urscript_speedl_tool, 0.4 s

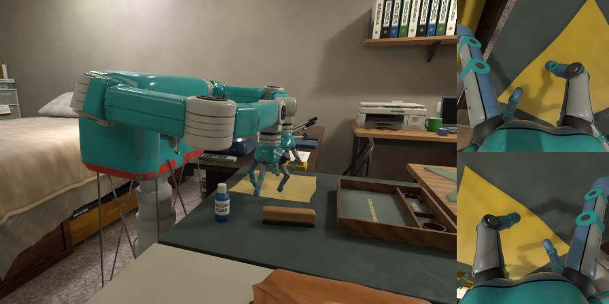R 116 285 779, 0 100 0, -90 0 44, 56, tips 0 -35 123, 95 0 110, 0 34 123, -95 0 110. L 193 286 975, 0 100 0, 90 0 -44, 56, tips 0 35 123, 95 0 110, 0 -35 123, -95 0 110. Base. Camera 1095, 0 23 97, 100 0 0

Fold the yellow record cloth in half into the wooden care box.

speedl(in_tool([0.000, 0.000, 0.021, 0.00, 0.00, 0.01]), a=5) # right
rq_move(141) # right
set_thumb([0.000, 0.000, 0.000]) # right
set_index([0.000, 0.000, 0.000]) # right
set_middle([0.000, 0.000, 0.000]) # right
set_ring([0.000, 0.000, 0.000]) # right
speedl(in_tool([-0.001, 0.000, 0.022, 0.00, 0.00, 0.00]), a=5) # left
rq_move(141) # left
set_thumb([0.000, 0.000, 0.000]) # left
set_index([0.000, 0.000, 0.000]) # left
set_middle([0.000, 0.000, 0.000]) # left
set_ring([0.000, 0.000, 0.000]) # left
set_base([0.000, 0.000, 0.000])
